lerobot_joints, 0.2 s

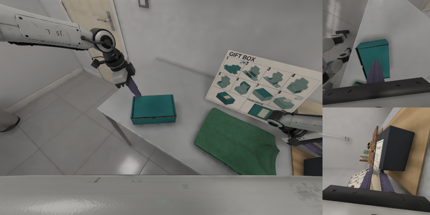R joints 74 63 -129 70 55 -102 61, 230 -722 81, -60 -77 -22, 14 18 -97, 26. L joints 115 29 -129 91 -56 54 137, 507 115 163, 2 -26 -97, 100 6 0, 0. Torso joints 402. Base. Head 0 54. Camera 143 0 561, 58 0 -81, 0 -100 0
{"right_j1.pos": 74.3, "right_j2.pos": 63.2, "right_j3.pos": -128.8, "right_j4.pos": 69.8, "right_j5.pos": 55.0, "right_j6.pos": -102.2, "right_j7.pos": 60.8, "right_grip.pos": 20, "left_j1.pos": 114.8, "left_j2.pos": 29.1, "left_j3.pos": -129.0, "left_j4.pos": 91.1, "left_j5.pos": -55.8, "left_j6.pos": 53.6, "left_j7.pos": 137.0, "left_grip.pos": 0, "t1.pos": 401.7, "forward.pos": 0.0, "left.pos": 0.0, "turn_left.pos": 0.0, "pan.pos": 0.1, "tilt.pos": 54.3}

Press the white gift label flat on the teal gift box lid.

{"right_j1.pos": 74.2, "right_j2.pos": 63.6, "right_j3.pos": -128.9, "right_j4.pos": 69.9, "right_j5.pos": 54.7, "right_j6.pos": -101.8, "right_j7.pos": 60.8, "right_grip.pos": 20, "left_j1.pos": 114.8, "left_j2.pos": 29.1, "left_j3.pos": -129.0, "left_j4.pos": 91.1, "left_j5.pos": -55.8, "left_j6.pos": 53.6, "left_j7.pos": 137.0, "left_grip.pos": 0, "t1.pos": 401.7, "forward.pos": 0.0, "left.pos": 0.1, "turn_left.pos": 0.0, "pan.pos": -0.1, "tilt.pos": 54.3}
